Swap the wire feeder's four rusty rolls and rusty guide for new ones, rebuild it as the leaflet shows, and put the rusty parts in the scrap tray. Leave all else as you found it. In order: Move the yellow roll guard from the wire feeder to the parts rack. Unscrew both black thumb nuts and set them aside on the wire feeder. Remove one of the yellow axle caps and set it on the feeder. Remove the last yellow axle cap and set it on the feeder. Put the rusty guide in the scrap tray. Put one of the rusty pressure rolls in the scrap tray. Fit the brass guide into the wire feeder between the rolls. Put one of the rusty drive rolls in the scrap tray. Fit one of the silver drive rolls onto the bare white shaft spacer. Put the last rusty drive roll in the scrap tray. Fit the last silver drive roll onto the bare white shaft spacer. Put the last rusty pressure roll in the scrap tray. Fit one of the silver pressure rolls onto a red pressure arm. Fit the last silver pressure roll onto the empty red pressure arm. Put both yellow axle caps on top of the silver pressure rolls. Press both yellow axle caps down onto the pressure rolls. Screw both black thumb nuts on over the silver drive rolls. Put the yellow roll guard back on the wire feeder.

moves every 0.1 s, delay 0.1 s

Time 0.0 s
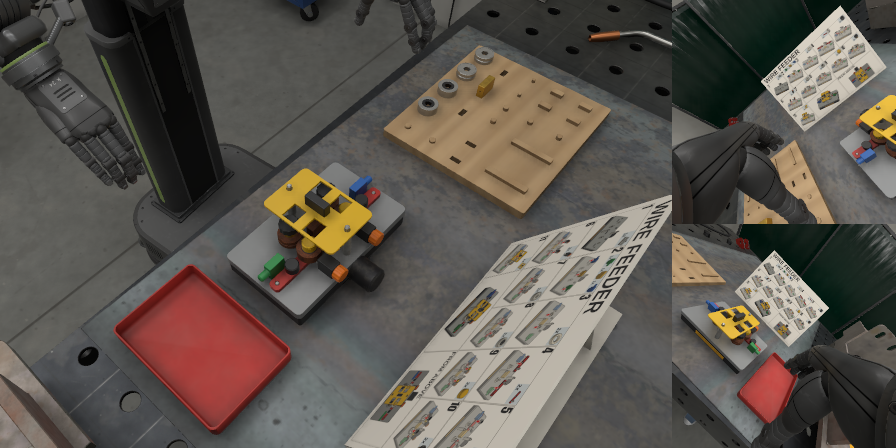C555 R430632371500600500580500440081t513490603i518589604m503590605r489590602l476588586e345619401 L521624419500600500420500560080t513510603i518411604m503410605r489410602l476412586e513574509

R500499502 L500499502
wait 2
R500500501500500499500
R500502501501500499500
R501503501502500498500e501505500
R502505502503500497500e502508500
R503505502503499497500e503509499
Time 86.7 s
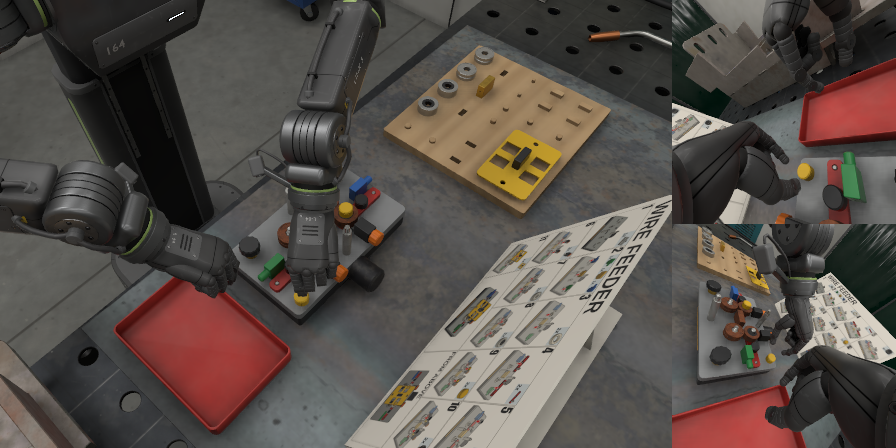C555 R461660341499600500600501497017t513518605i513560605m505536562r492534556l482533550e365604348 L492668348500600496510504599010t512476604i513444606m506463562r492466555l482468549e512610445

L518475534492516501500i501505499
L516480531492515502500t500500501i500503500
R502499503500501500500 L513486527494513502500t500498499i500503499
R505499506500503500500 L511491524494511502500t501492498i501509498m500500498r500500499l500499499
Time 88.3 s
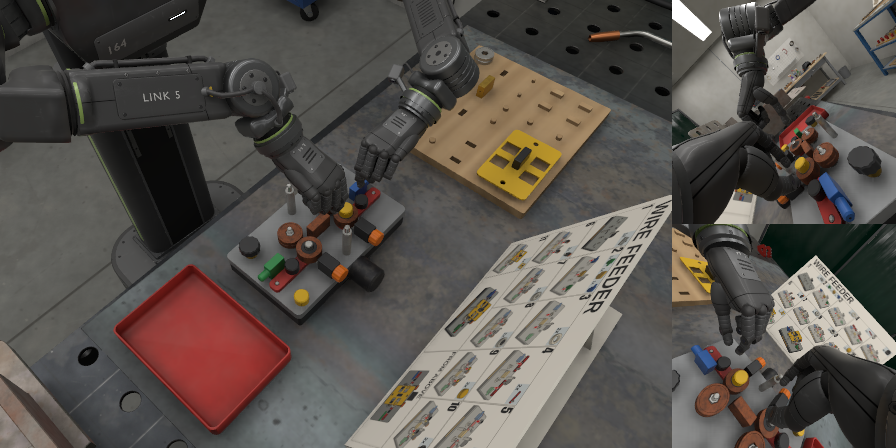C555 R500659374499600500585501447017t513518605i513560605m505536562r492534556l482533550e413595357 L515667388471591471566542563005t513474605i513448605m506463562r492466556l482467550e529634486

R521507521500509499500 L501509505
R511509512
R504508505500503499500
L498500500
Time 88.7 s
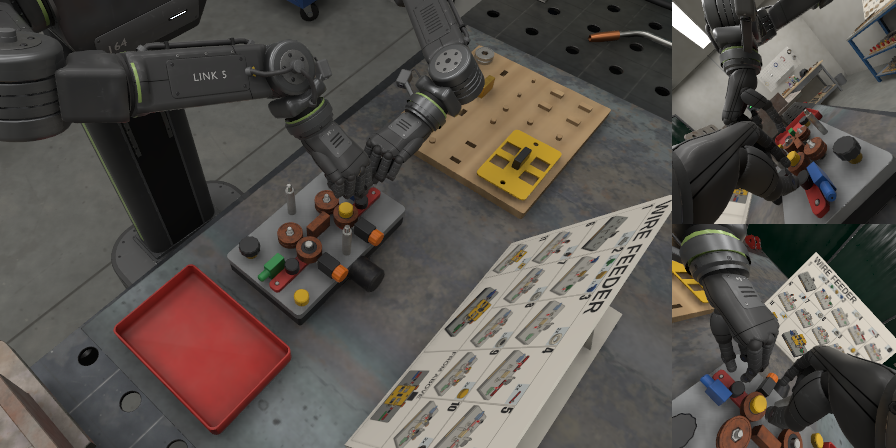C555 R506662379499600500580501440017t513518605i513560605m505536562r492534556l482533550e421596361 L515669389469590471566543561005t513474605i513448605m506463562r492466556l482467550e528636486

hold
hold
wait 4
R498500499 L497499499
R497500499
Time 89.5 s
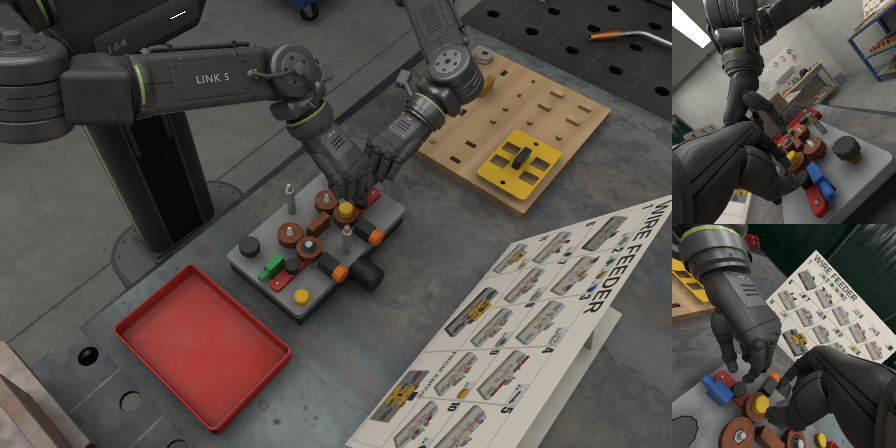C555 R506662379500600500580500439017t513518605i513560605m505536562r492534556l482533550e421596361 L515669389469591471566542562005t513474605i513448605m506463562r492466556l482467550e528636486

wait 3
R499499500
hold
R499501500 L499500501
R499505500 L499504501
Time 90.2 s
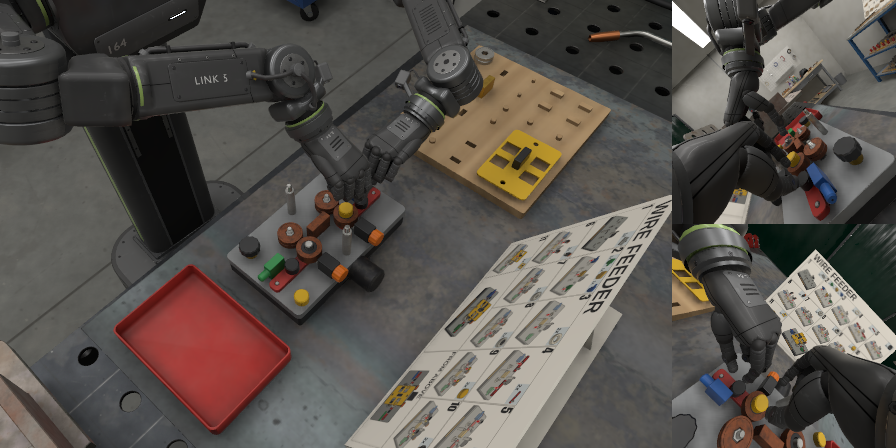C555 R506663379500600500580500439017t513518605i513560605m505536562r492534556l482533550e421597361 L515669389469591471566542561005t513474605i513448605m506463562r492466556l482467550e528636486

R498510500 L499508501
R498516500 L499513501
R498521500 L499514501
R498522500 L499512501
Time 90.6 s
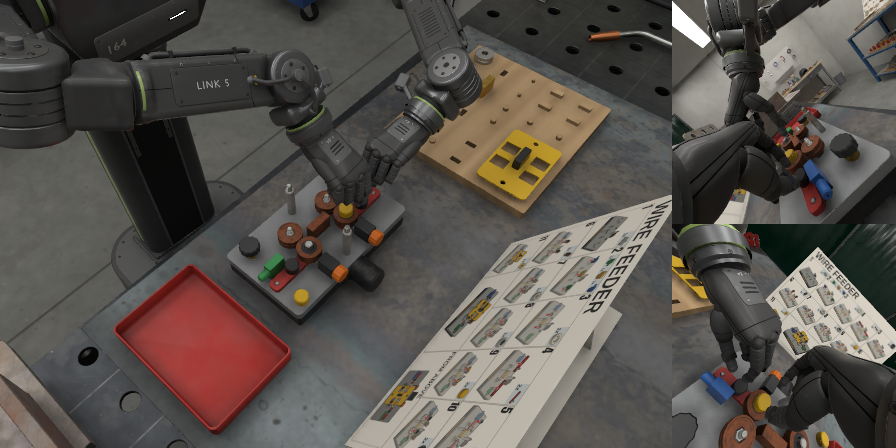C555 R506666379500600500580500439017t513518605i513560605m505536562r492534556l482533550e422599361 L515672389469590471566543561005t513474605i513448605m506463562r492466556l482467550e528638486

R498520501t500506500i500496500 L499509500
R499515501 L499508500
R499510500t500506500i500496500 L498507500
R499505500t500505500i500495500 L498506500
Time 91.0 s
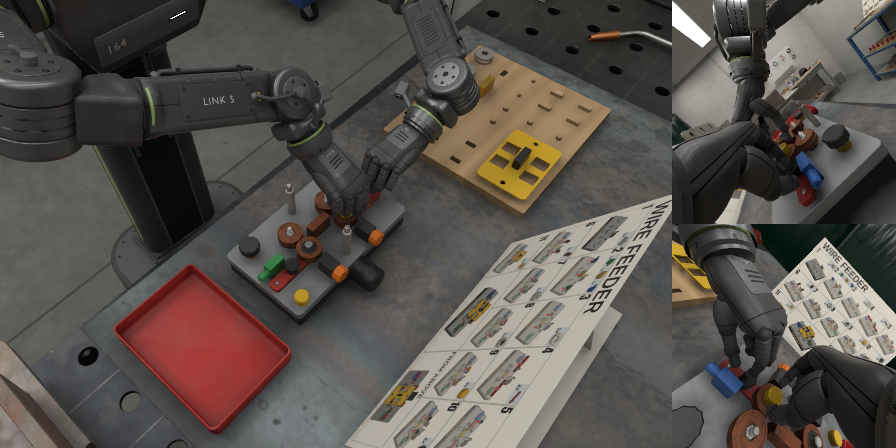C555 R506673379500600500580500439011t513523605i513557605m505536562r492534556l482533550e423603360 L515676389469590471566543562005t513474605i513448605m506463562r492466556l482467550e527639485

Rt500499500 L499504500
Rt500501500i500499500 L499504500
Rt501511497i502490497m500500499r500500499l501500499
Rt502523491i503480492m500500497r500500497l501500498 L498504500
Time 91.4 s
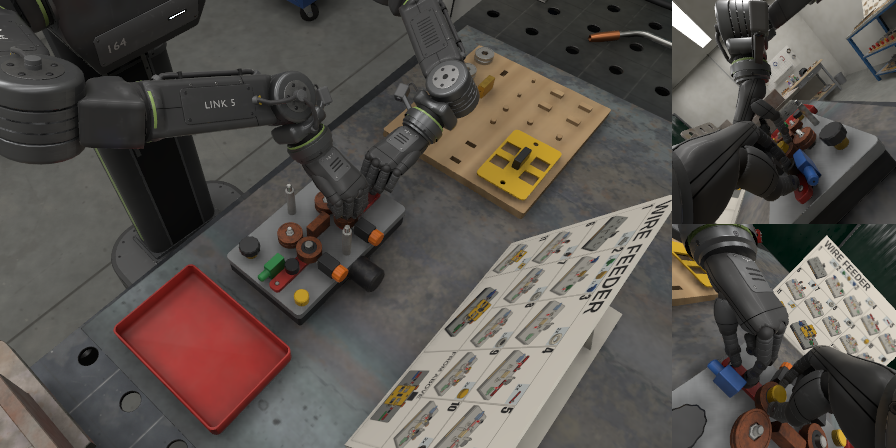C555 R506673379500600500580500439009t512524605i513555605m505536562r492534555l482533550e423603360 L515676389468590471566543561006t513474605i513447605m506463562r492466556l482467550e527640485

Rt504530487i505473488
Rm500500497l501500498
Ri505473488m500500497r500500498l501500498
Rr500500498
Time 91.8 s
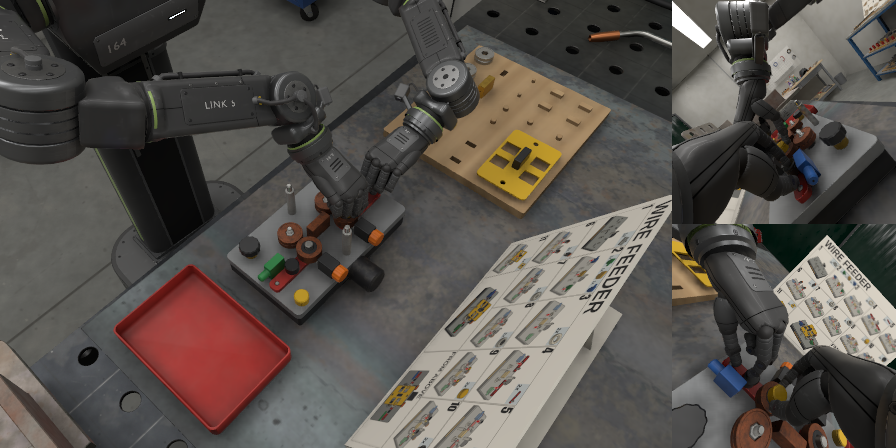C555 R506673379500600500580500439007t512526604i513554605m505536558r492534553l483533548e423603360 L515676389468590471566543561006t513474605i513447605m506463562r492466556l482467550e527640485

Rm500500497r500500498l500500498 Li500501501
Li500502501
Rm500500497r500500498l500500498
R499498499
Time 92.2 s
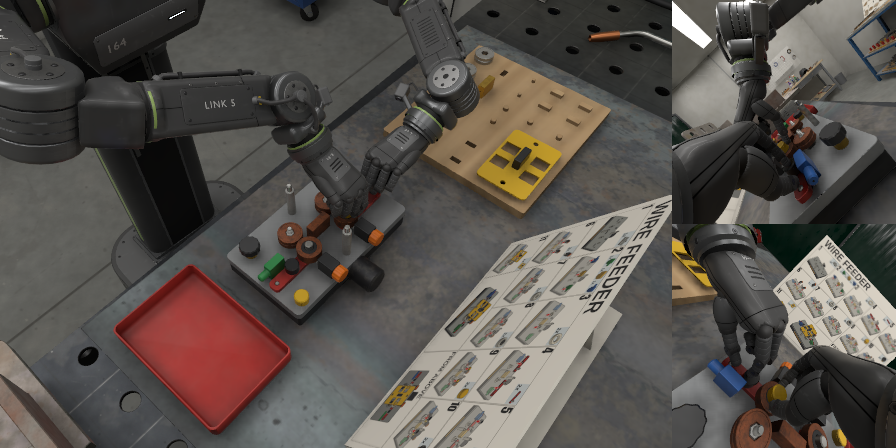C555 R506673379500600500580500439006t512526604i513554605m505537555r492534550l483533546e423603360 L515676390468590470566543561005t512474605i513448606m506463562r492466556l482467550e527640485

R499496499 Li500501499
R499494499m500501499r500501498l500501499e499494501
R499493500 Le501497497
R499492500
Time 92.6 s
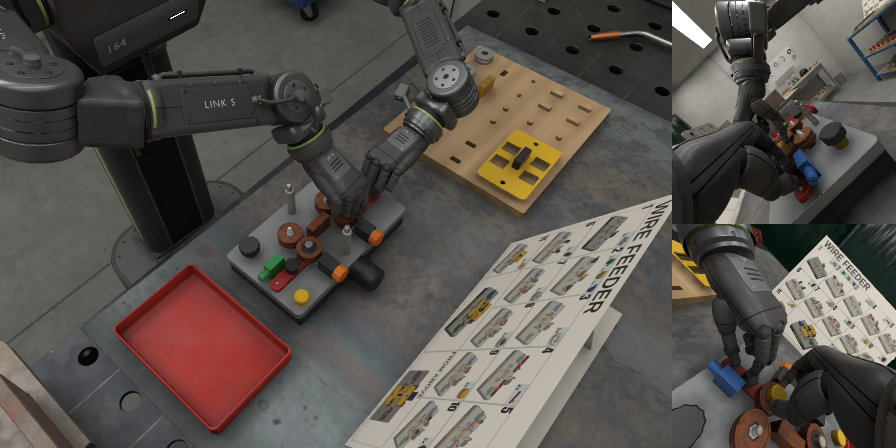C555 R506673379500600500580500439007t512526604i514554605m505537553r492534548l482534544e423602361 L515676389468590470566543561006t512474605i513447605m506463562r492466556l482467550e527640485

R498493500
Li500502500
Rr499501499l500501499
hold
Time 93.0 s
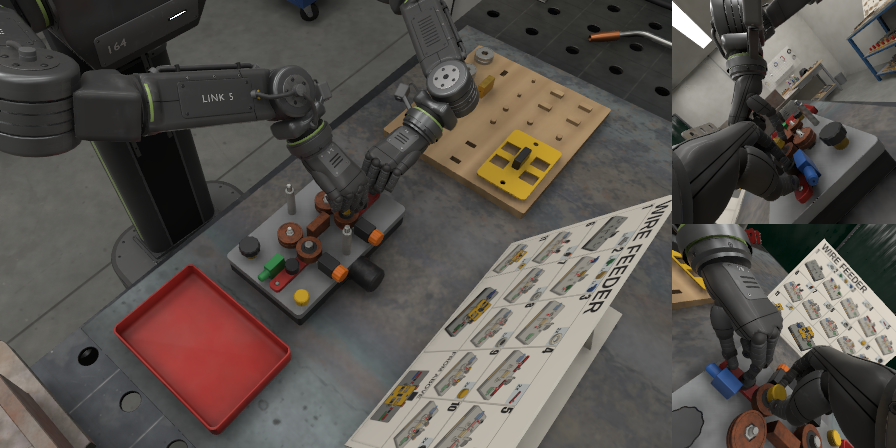C555 R505671379500600500580500439007t512526604i514554605m505537553r492535548l482534543e422601361 L515676389468590470566543561005t512474605i513448606m506463562r492466556l482467550e528638485

hold
Rt505527488i504475489m500500499r500501499 L498499499
R499499500t504524490i503478491 L498493500
R499496500t503522491i503480492 L499483501501499499500
R499493500500499500500t501520492i503481493 L501474504501497499500t500502500i500499500
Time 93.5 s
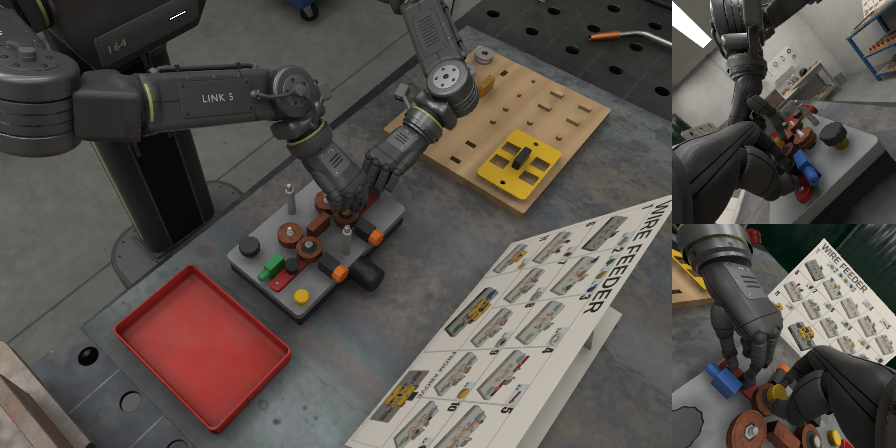C555 R506671379500600500580500439007t514526604i513554605m505537552r492536547l482535543e422601361 L515676389469590471566543561005t512474605i513449605m506463562r492466556l482467550e528638486

R500491501500498500500t501519493i503482493 L506473511501493498500t500505500i500494500
R502492502500495500500t501518494i503483494 L512479519502489498500
R505495503500491500500 L519488526503484497500
R509497503500488499500t501517494i503484494 L523495532505480497500
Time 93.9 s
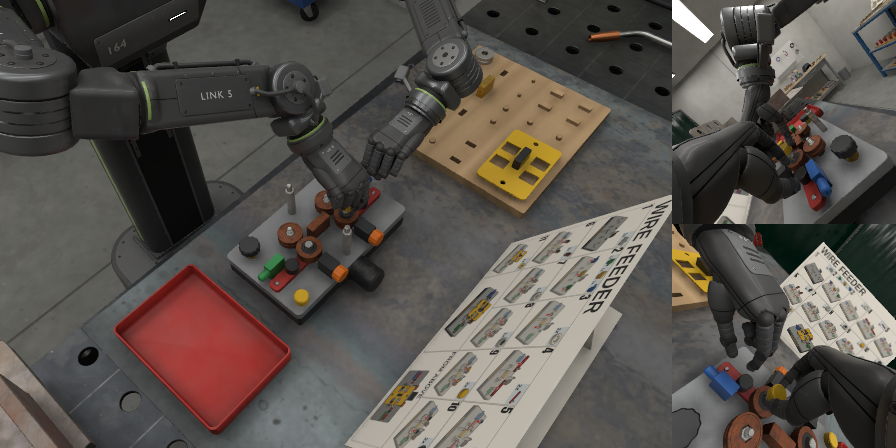C555 R506668379499600500581500442007t514526604i513554605m505537552r492536547l482535543e422600361 L518668393473592470562540568011t512478605i513444605m506463562r492466556l482467550e530633493

R513500504500483499500 L526499536505477497500
R515501504500480499500t500517494 L527500538506476497500e498482546
R516502505500477499500 L528500538506476497500
R517502505500477499500e506507503 L528499538506476497500
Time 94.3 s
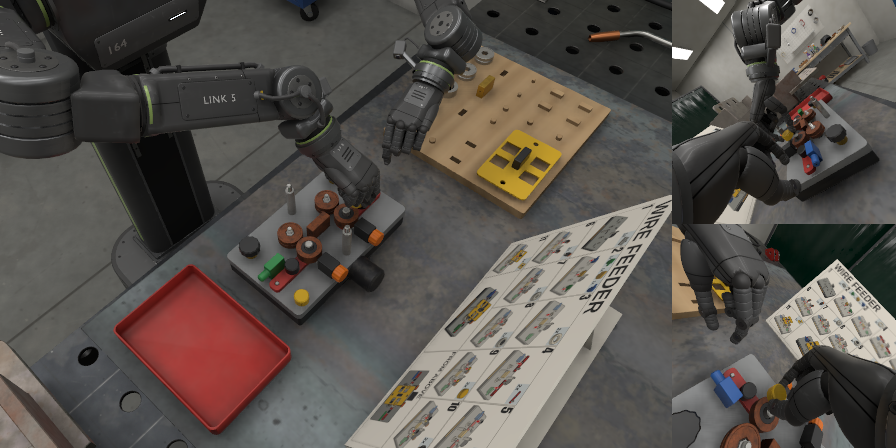C555 R511669380500600500591500458007t514526604i513555605m505537552r492536547l482535543e423602361 L527668404484594470544534583012t512478605i513443605m506463562r492466556l482467550e530628509

R517503505500476500500 L528500537506475498500
R518503505500476500500 L528500537506475498500
R517502505500477499500 L528500537507475499500
R517502504500478499500t502516495i502484495 L528500537507476499500
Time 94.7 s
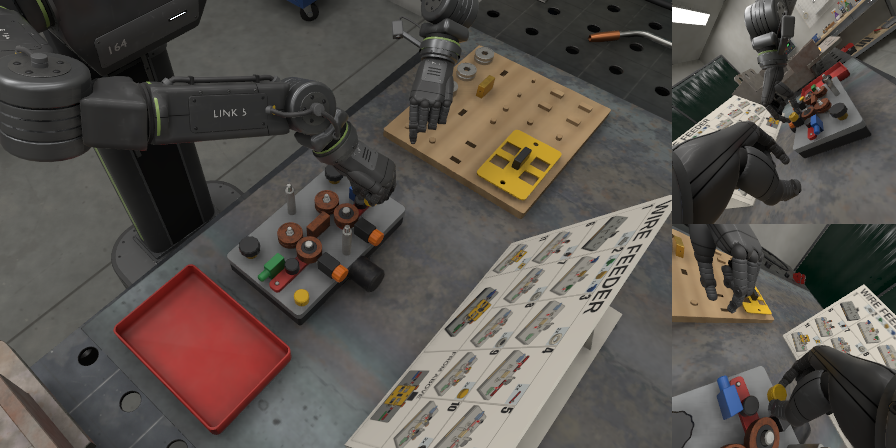C555 R517670382499600500599501484007t513526604i513555605m505537552r492536547l482535543e425605362 L538668416495596473519527594012t512478605i513443605m506463562r492466556l482467550e527623522

R515503504500480499500 L528500537507476500500
R513505504500482499500 L529499537507476500500
R510508503500486499500t501516495 L529500537507475500500
R506512502500489499500 L529500537507475500500
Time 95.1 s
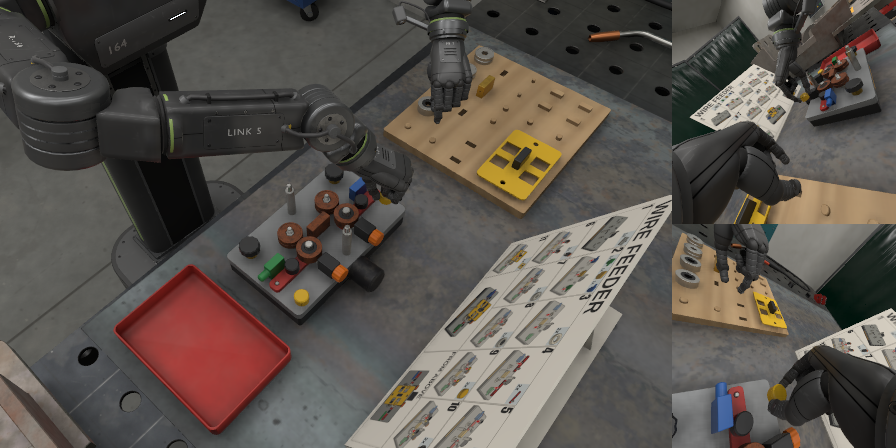C555 R522671383499600500600501506007t513526604i513555605m505537552r492536547l482535543e428611364 L548668428501598480493520598012t512478605i513443605m506463562r492466556l482467550e523620530

R503515502500493499500 L529500536507475501500
R501518501 L529500536507475502500
R500516501e503510503 L529500536506476502500
R499512500t500512496i502488496e503506503 L529500537506475502500
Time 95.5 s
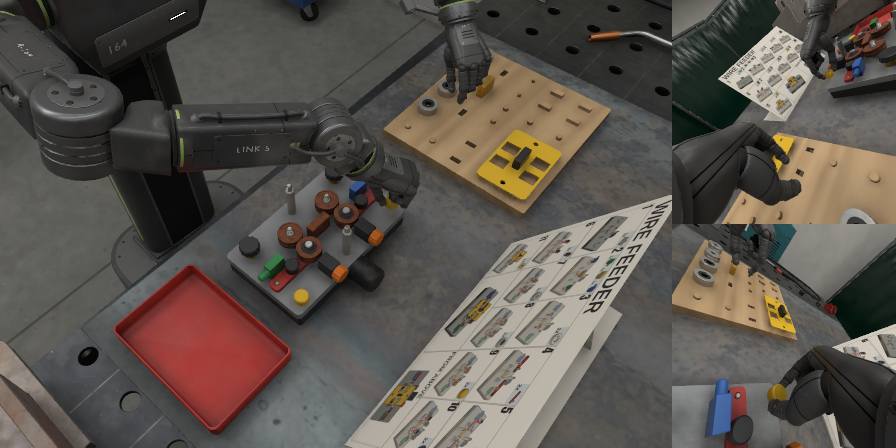C555 R524676384500600500599500514007t513526604i513555605m505537552r492536547l482535543e430615364 L558669440503599489466512593012t512478605i513443605m506463562r492466556l482467550e520619536

R498509500500500500500t500504499i501496499e503504502 L529500537506476502500
R498507500t500499500i500501500 L529500537506476503500
Rt500499500i500501500 L527500534506478503500
Rt500498500i500502500 L524501531505480503500
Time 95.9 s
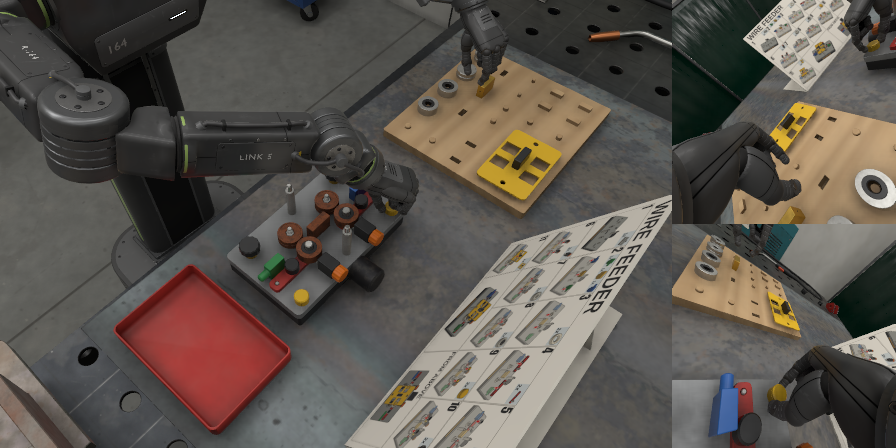C555 R524679383500600500599500514010t513524605i513556605m505537552r492536547l482535543e430616365 L568669452502600496442505581012t512478605i513443605m506463562r492466556l482467550e518618539

Rt500498500i500502500 L520504525504483503500
R498500500t500496500i500503500 L515506520503486502500
Rt500496500m500500502r500500501l500500501 L509509512502491501500
Ri500501500m500499505r500499503l500499503 L504509506
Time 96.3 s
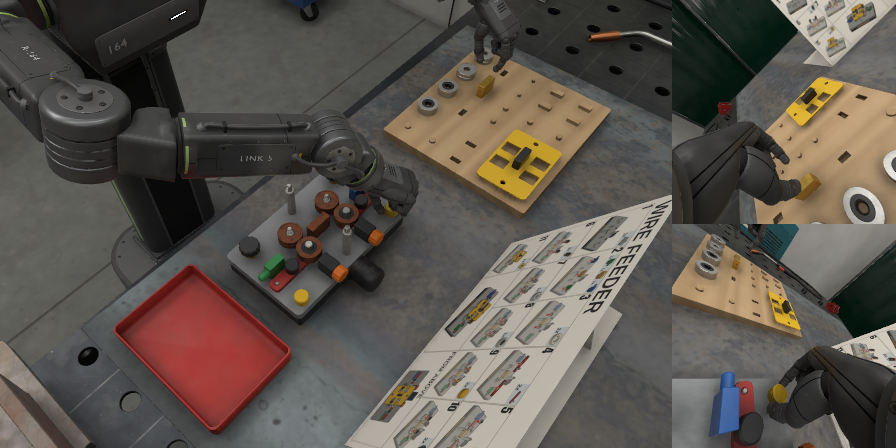C555 R524680383500600500599500514014t513521605i513559605m505537552r492536547l482535543e430616365 L575671461499600500427499569012t512478605i513443605m506463562r492466556l482467550e518618540

Rm500500506r500498506
Rm500500505r500500504l500499504 L499503501
Rm500500505r500500502
Rm500500502r500500502l500500502
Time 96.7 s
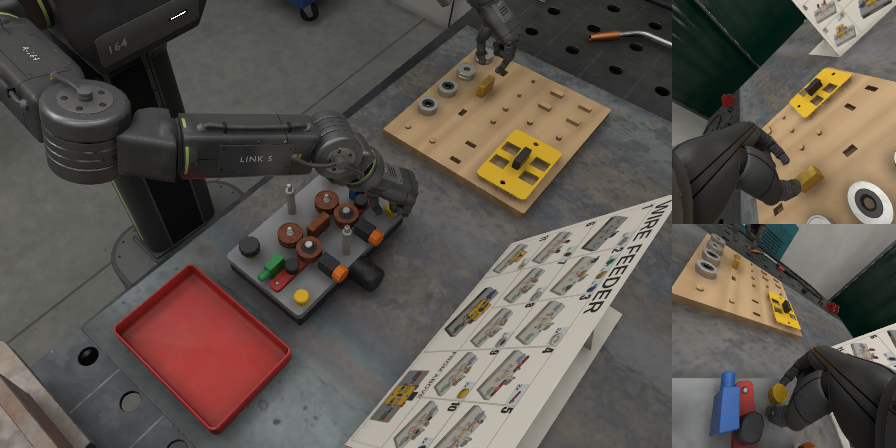C555 R524680383500600500599500514016t513520605i513560605m505537559r492535552l482534547e430616365 L576673462499600501425499567012t512478605i513443605m506463562r492466556l482467550e518618539

Rm500500502
Rm500500502l500500501
R499497500r500500502
R499492500
R498485500l501500501
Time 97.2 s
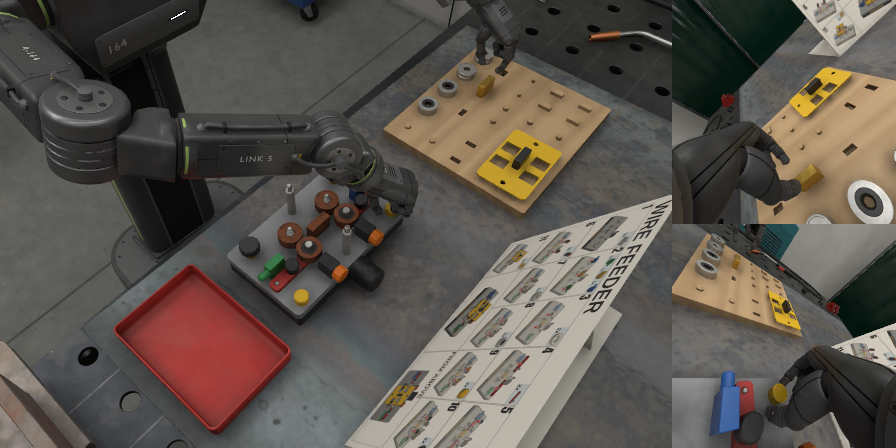C555 R524680383500600500599500514016t513519605i513560605m506536562r492534554l481534549e430616365 L576673462499600501426499567012t512478605i513443605m506463562r492466556l482467550e518618539

R497477500500501500500
R494474499500504500500t500502500i500499500l501499501
R490475497500508500500t500506499i501494499m500500499l500499500
R484480496500512500500t500502500i500498500m499500500l500499501
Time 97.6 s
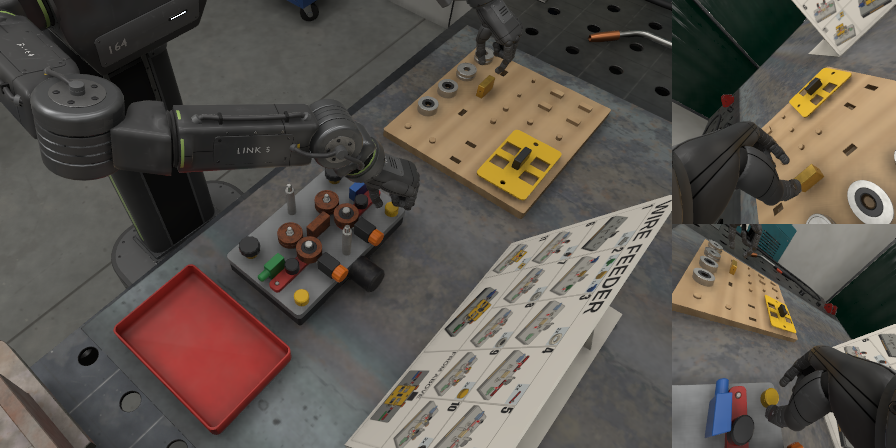C555 R523673383500600500599500512015t513520605i513559605m506537562r492534555l482533550e428611363 L576673462499600501426499567012t512478605i513443605m506463562r492466556l482467550e518618539

R479485494500516500500t500504499i500497499e485474492
R475488492500520500500t501509498i501492498m500500498r500500498l500501499
R473491492500522500500t500499500i500501500m500500501r500499500l500501500
R472492491500524500500i499503501m500500501
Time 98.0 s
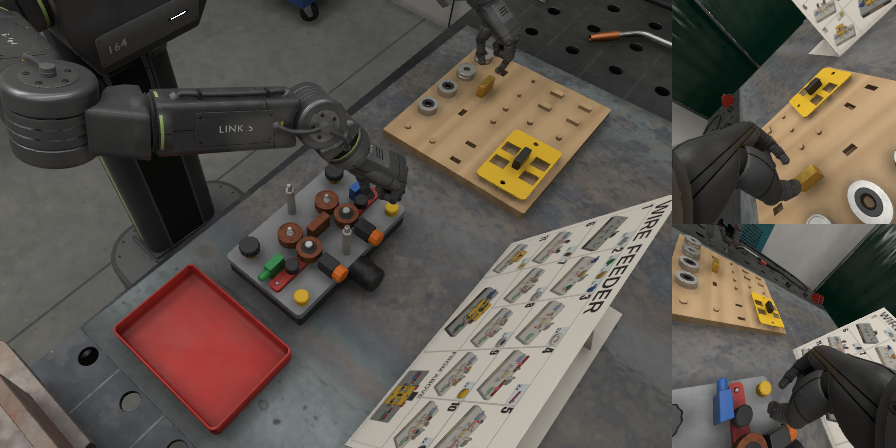C555 R517668381500600500600500494004t513527603i514552604m505536561r492534554l482533549e423603361 L576673462499600501426499567012t512478605i513443605m506463562r492466556l482467550e518618539

R471492492500524500500r500500501l500500501
R471492491500524500500
R471491491500524500500e487484496
R472492491500524500500
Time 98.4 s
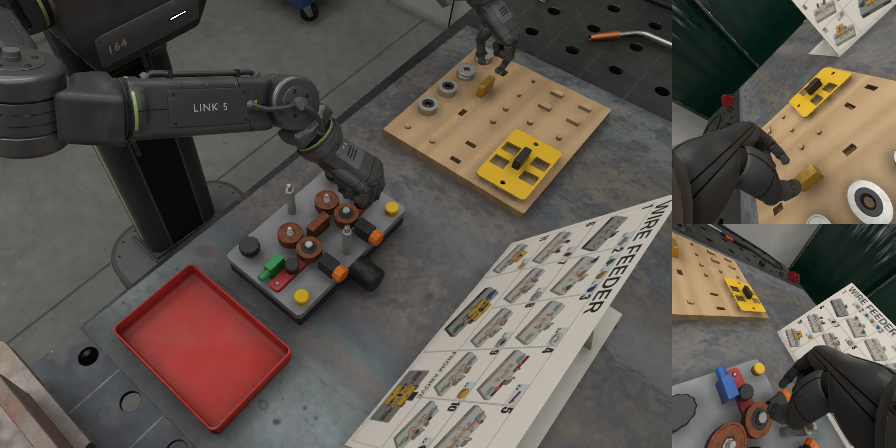C555 R508666379501600500595499468012t513522604i513557605m505536562r492534555l482533550e418598358 L576673462499600501426499567012t512478605i513443605m506463562r492466556l482467550e518618539

R472492492500523501500
R475494493500521501500
R477496493500519501500
R481498494500515501500
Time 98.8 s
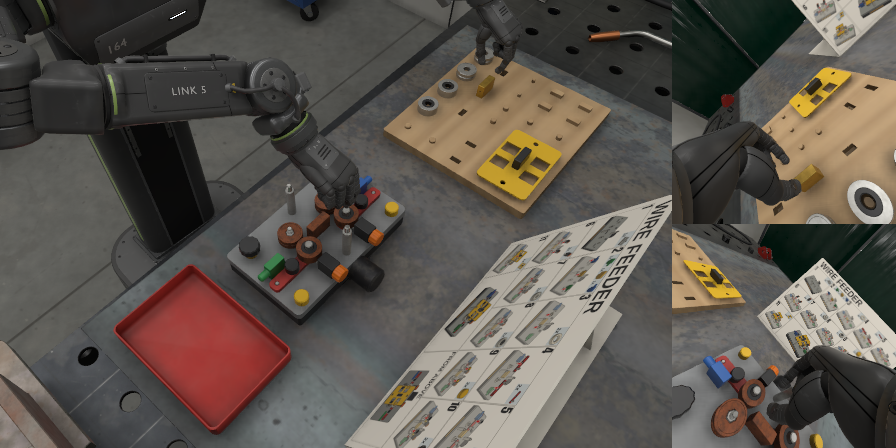C555 R500663376501600500583499445012t513522604i513557605m505536562r492534555l482533550e414595357 L576673462499600501426499567012t512478605i513443605m506463562r492466556l482467550e518618539

R485502495500512500500
R489505497500508500500
R493508499500505500500
R496507500
